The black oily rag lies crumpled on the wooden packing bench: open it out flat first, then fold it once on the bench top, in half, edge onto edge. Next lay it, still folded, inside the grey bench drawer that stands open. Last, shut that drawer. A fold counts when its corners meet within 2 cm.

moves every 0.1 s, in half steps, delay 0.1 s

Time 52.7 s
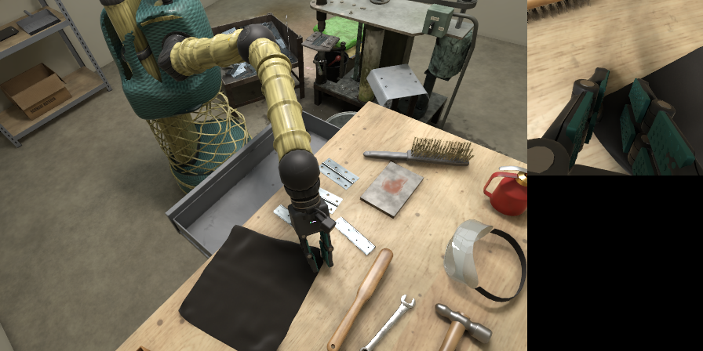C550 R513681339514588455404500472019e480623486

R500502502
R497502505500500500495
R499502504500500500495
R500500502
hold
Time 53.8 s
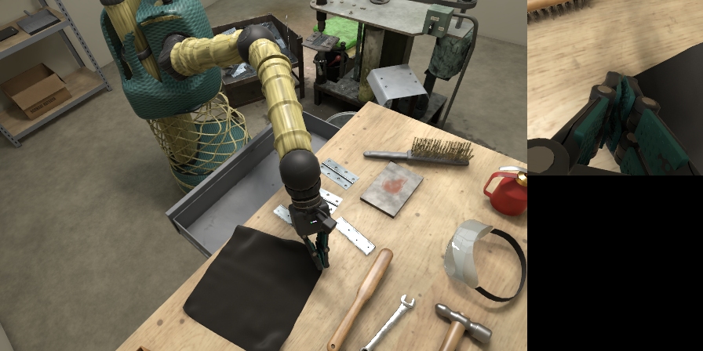C550 R513680339514588455404500472003e480624486

R508458500
R512448499
R516442498496500499500
R516450498487504497500
R516460500476510495500
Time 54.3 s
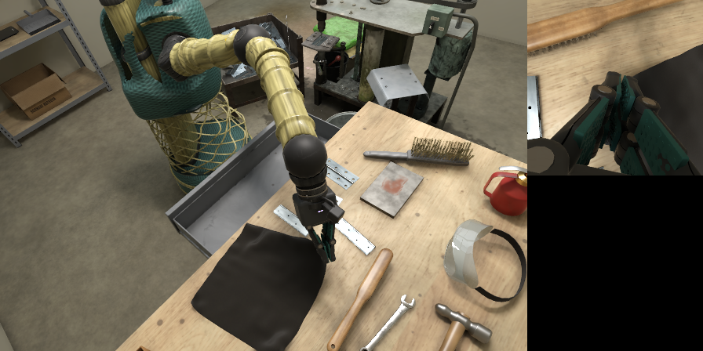C550 R517667337514587453404500472003e478622484

R517466502470512493500
R517468502470510493500
R513476501472510494500
R514490497476510495500
R522514489e502552465
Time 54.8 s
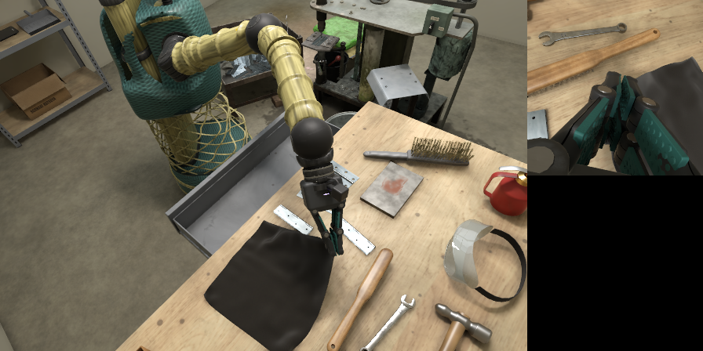C550 R521659336513570430402501482003e488622498

R528536479e489560445
R525548474500500500500e489560445
R520552471e492552455
R513544474e494532473
R507526488e497520486
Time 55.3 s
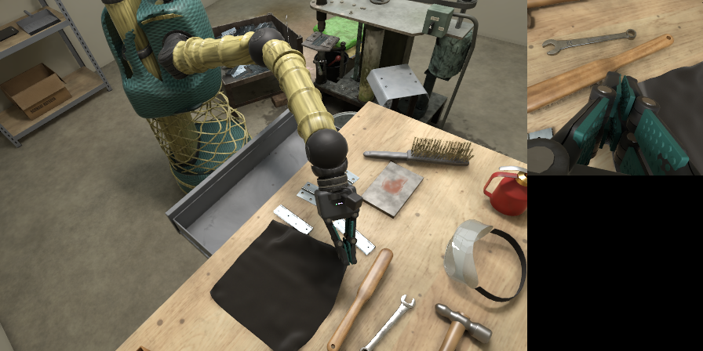C550 R528669331512570429401500483003e487634489

Re499506494
hold
hold
hold
hold
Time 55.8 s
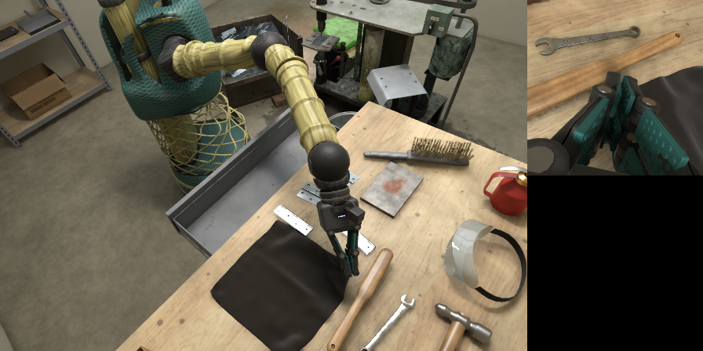C550 R528670330513570429401501483003e490629494

hold
hold
R500504502
hold
hold
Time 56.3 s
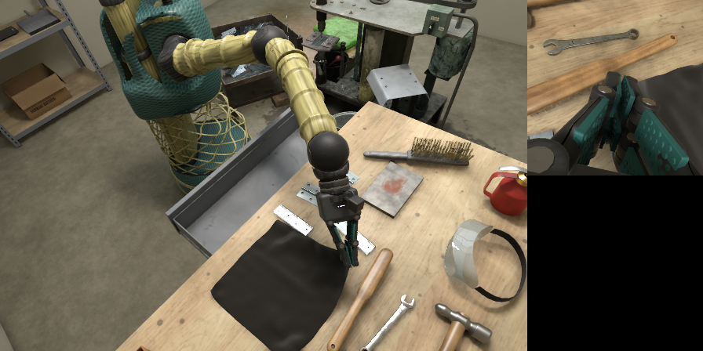C550 R528667333513569429401501483003e489630494

hold
R502528489
R502538491500500500507
R503534493
R501522496500500500520
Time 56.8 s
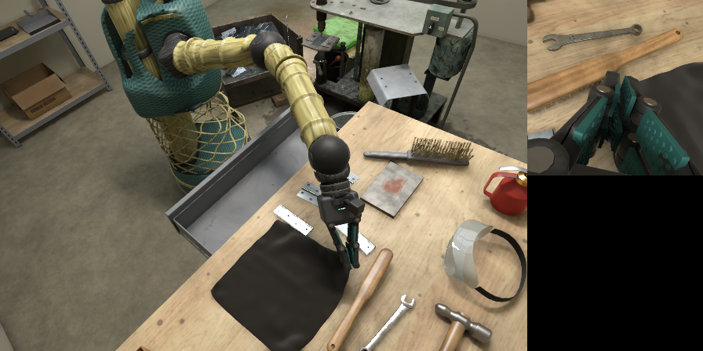C550 R529673332512569429401500483010e489636489

hold
R500492508500500500506
R497480513
R494470518500500500505
R487456524
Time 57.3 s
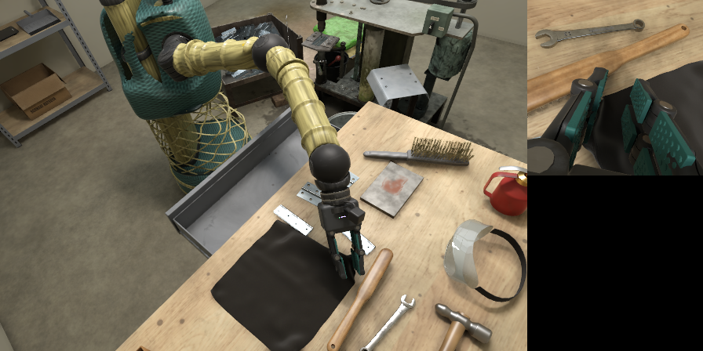C550 R529674331513570429401500483030e489634491

R479446525498500500506
R462444521498498499500
R441454510498496500500
R420480492500492500500e449474450
R410512474500488500500e435476433
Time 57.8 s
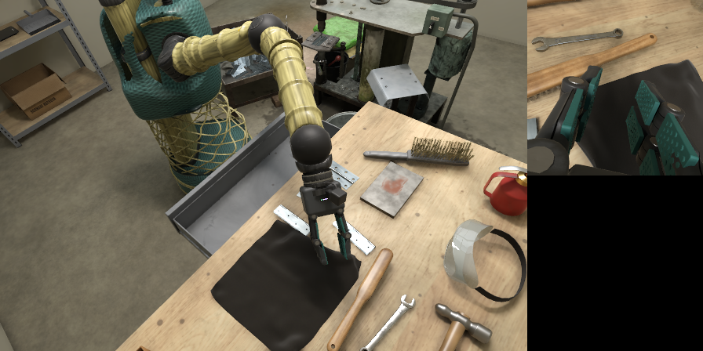C550 R515661334515569429402500480039e486618497

R403530461500488500500e431482426
R403538455500488500500e428480428
R402540451500488500500e423474434
R402542451500488500500
R403530461500488498500
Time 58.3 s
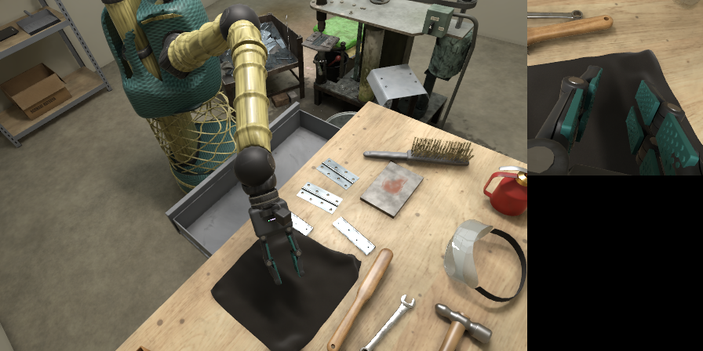C550 R491667324522568430405500469039e471610485

R408514474498488499500
R410502484498488499500
R420494492498490499500e418492447
R434492499496492501500e432512444
R449488504496494501500
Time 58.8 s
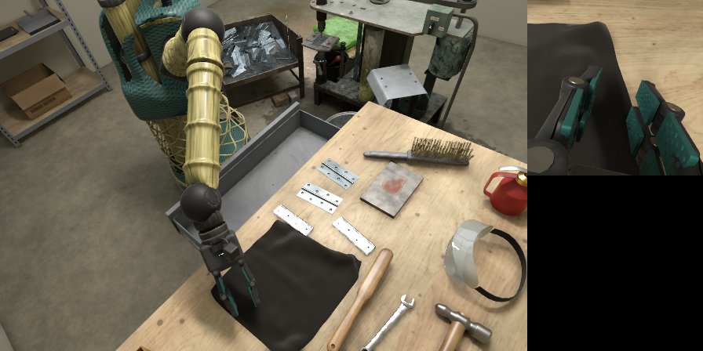C550 R467675313530568433408501460039e448598476

R465486508498496500500
R480486511498496499500
R494490510
R501496506
hold
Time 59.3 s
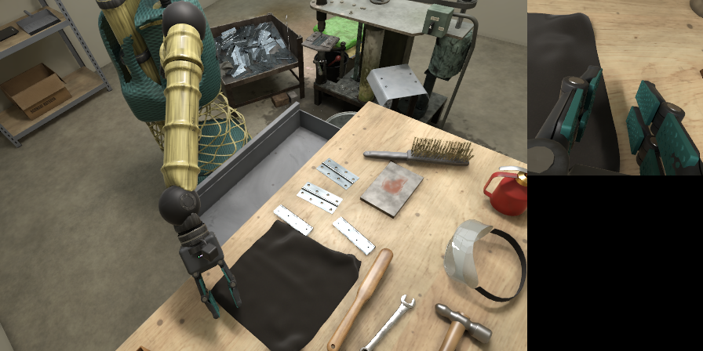C550 R459673313533566433410500457039e437591476

hold
hold
hold
hold
R507510496
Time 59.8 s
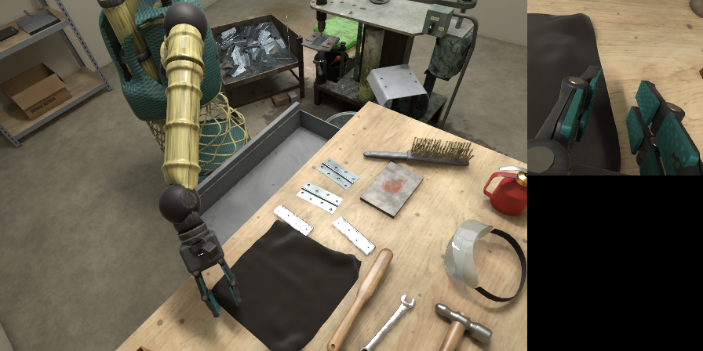C550 R459673313533566433410500457039e438593475

R507510494
R505508497
hold
hold
hold
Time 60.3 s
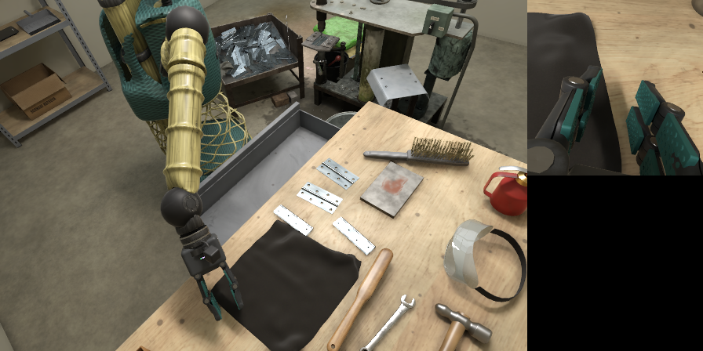C550 R460674312533566433410500457039e438595473

R503500503
R503504505500500502500
R503510505
R505512505
R503512505
R503510505
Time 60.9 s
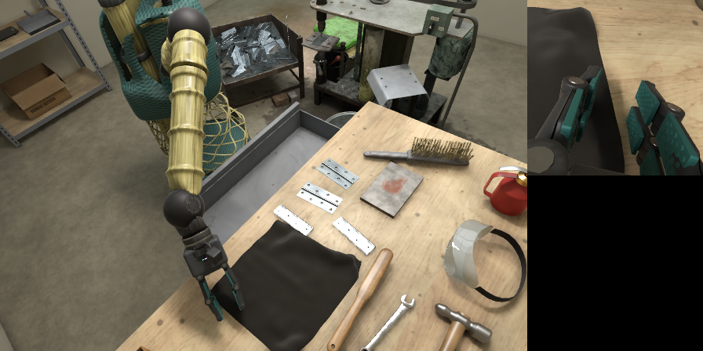C550 R460677312532567433410500457039e439596473

R503510505
R503512505
R503512503
R503512503
R503512503
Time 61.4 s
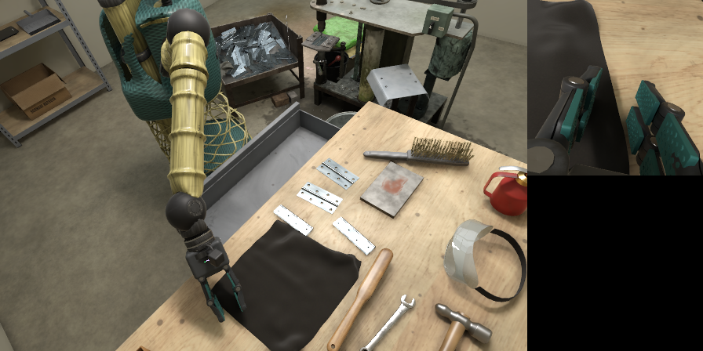C550 R461680313532567433410500457039e439597472

R501512504
R497498505
R499498504
hold
hold
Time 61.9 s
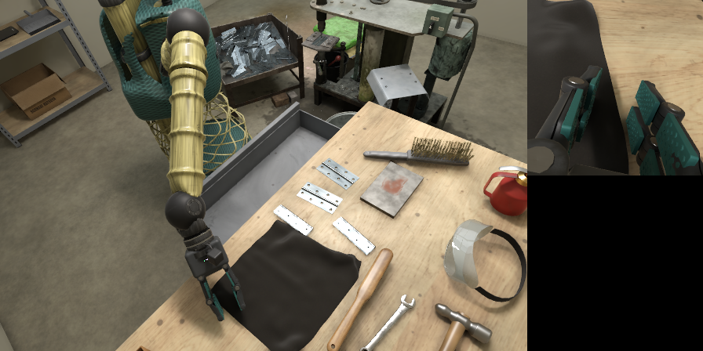C550 R460679313532567433410500457039e439597472

hold
hold
R505504503
R505506503500500500490
R503506505
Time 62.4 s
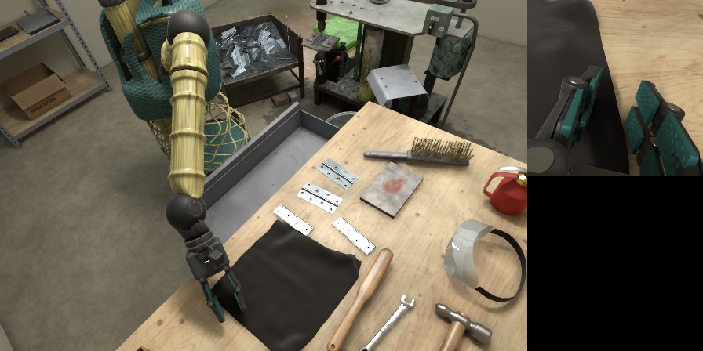C550 R460680313532567433410500457038e439598471

R503506505500500500481
R502506501
R503506497500500500491
R502506500
R501506504500498500495
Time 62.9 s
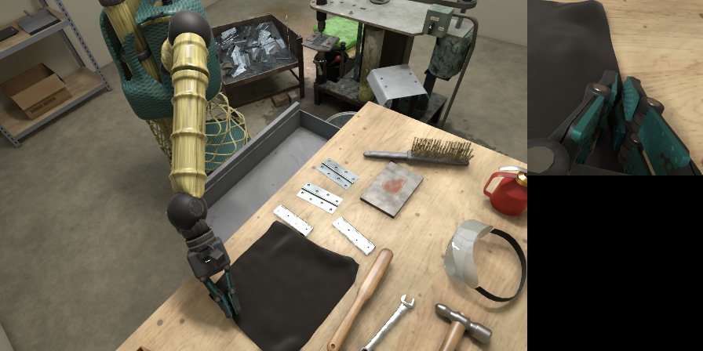C550 R461680313532567433410500457009e439599470

R503506503500498500495
R504506501500500500500
hold
hold
hold
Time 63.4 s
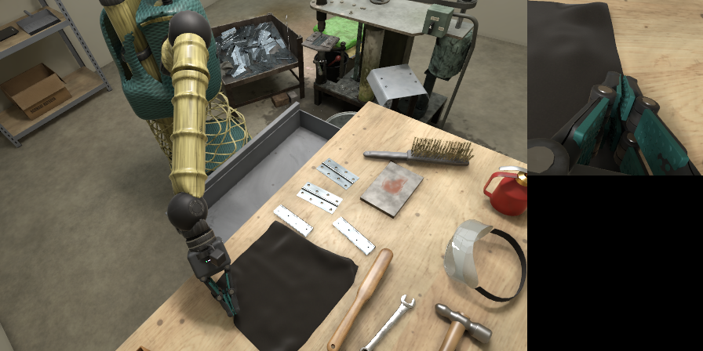C550 R461680313532567433410500457002e439600470

hold
hold
R497498497498500500500
R490490494498502499500
R483480488496502499500
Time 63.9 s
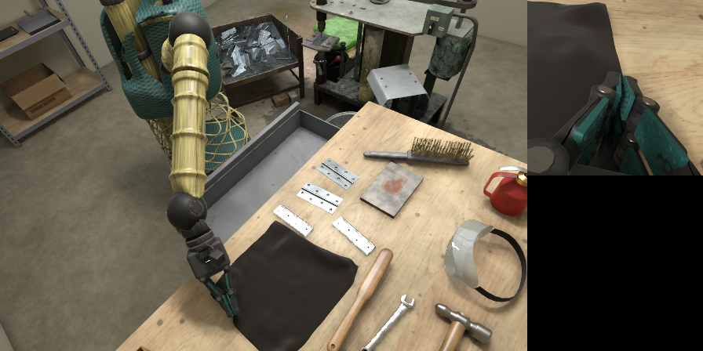C550 R460680312532566432410500457002e439600469

R476474485493502497500
R469476483489506496500
R462482480485508497500
R467488481485508497500
R470490486487506499500
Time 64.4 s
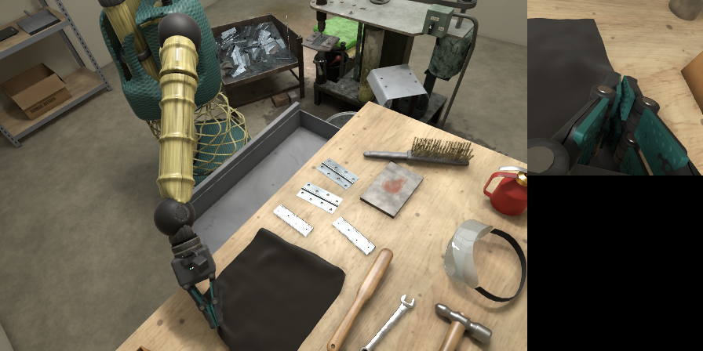C550 R452676305530560426408498462002e433598468

R478492493489504498500e496554456
R487492499492504500500
R497494505
hold
hold
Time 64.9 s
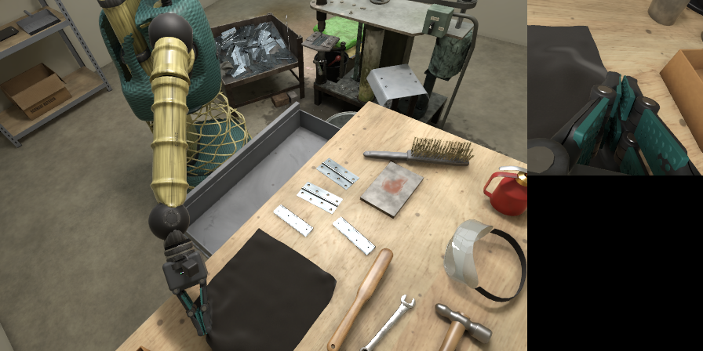C550 R448675302527555421406497465002e428595468

R504498507
hold
R503500505
hold
R503508503e523580448
R503516503500500498513e527586447
R503514503e525584447
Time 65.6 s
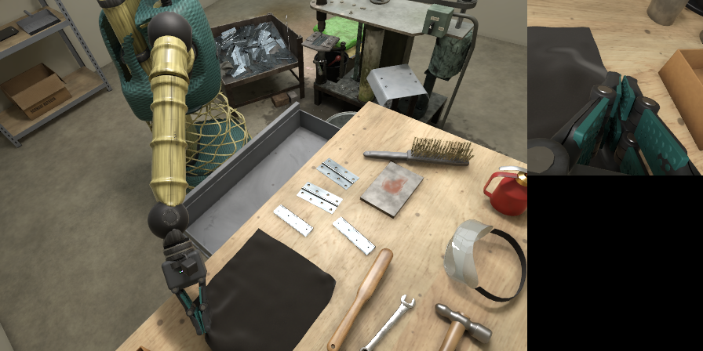C550 R447676303527555421406497465003e429596468

hold
R503502503
R503500505498498500511
hold
R504496507
